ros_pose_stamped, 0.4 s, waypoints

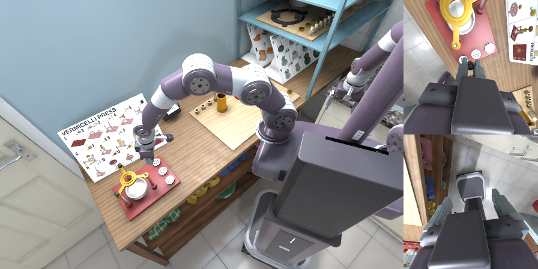R 369 -49 181, 0 0 -100, 0 -100 0, 94. L -184 631 196, -10 18 -98, 88 47 0, 17. Base. Camera -473 157 948, 51 34 -79, 42 -90 -12
right_pose: {position: {x: 0.3692, y: -0.0495, z: 0.1805}, orientation: {x: 1.000, y: 0.000, z: -0.001, w: 0.001}}
right_gripper: {position: 0.0940}
left_pose: {position: {x: -0.1839, y: 0.6307, z: 0.1964}, orientation: {x: -0.510, y: -0.854, z: -0.053, w: 0.090}}
left_gripper: {position: 0.0168}
base: {forward: 0.0000, left: 0.0000, turn_left: 0.000}

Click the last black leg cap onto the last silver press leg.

right_pose: {position: {x: 0.3690, y: -0.0494, z: 0.1806}, orientation: {x: 1.000, y: 0.000, z: -0.001, w: 0.001}}
left_pose: {position: {x: -0.2392, y: 0.6398, z: 0.1866}, orientation: {x: -0.477, y: -0.872, z: -0.050, w: 0.095}}
left_gripper: {position: 0.0079}
